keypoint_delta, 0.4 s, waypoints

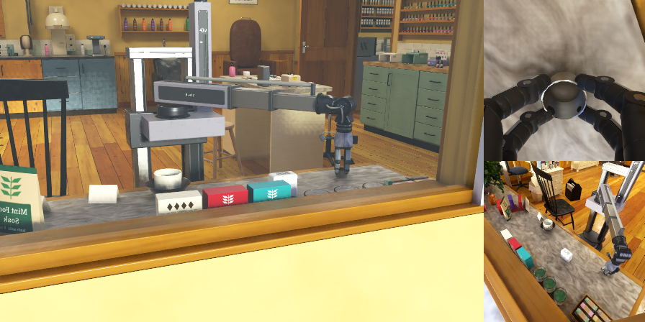R 385 506 1755, 0 100 0, 14 0 99, 22, tips 19 -20 146, 18 18 145, -18 21 146, -18 -18 145. Camera 537, 0 26 97, 100 0 0

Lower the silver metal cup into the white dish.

R500468500502501514498501485t499509497i500492497m500488496r500508497
